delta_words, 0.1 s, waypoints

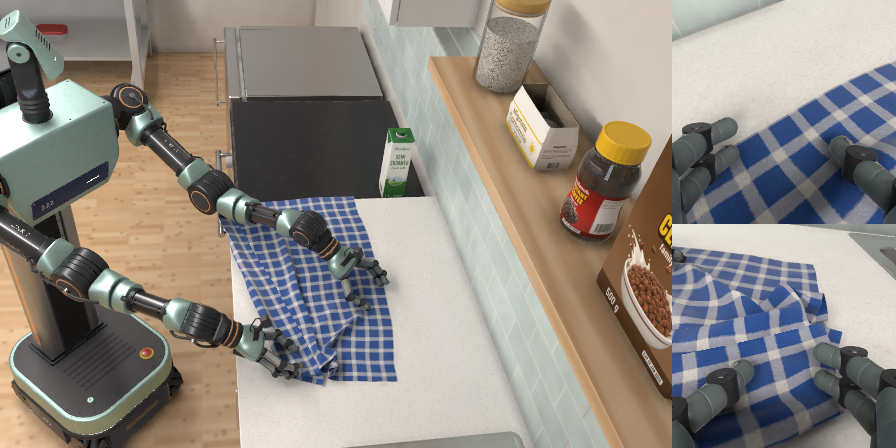R 16 1264 901, 87 49 1, 10 -16 -98, 45, tips 0 -32 145, 12 30 146, -12 31 147. L 207 1265 1112, 75 58 -33, -47 12 -87, 69, tips 0 44 145, 12 -43 147, -12 -42 147. Camera 2194, 6 68 73, 100 -9 0

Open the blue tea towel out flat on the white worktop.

R right 2 down 2 near 1 tipaway 0 open 1t500500500i500499500m500500500 L right 4 down 4 near 1 tipright 1 open 1t500500500i500500500m500500500
